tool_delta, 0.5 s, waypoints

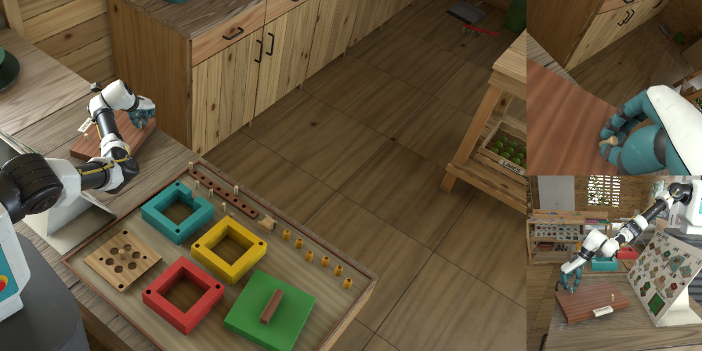R -298 1232 1382, 0 100 0, 43 0 90, 3, tips 15 38 124, 24 54 125, 6 56 125, -10 43 56, -22 42 51. Base. Camera 1288, 7 72 69, 100 -10 0

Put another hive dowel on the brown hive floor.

R500500500501500500524t500487500i500514500m500513500r500498502l501498503 B500500500
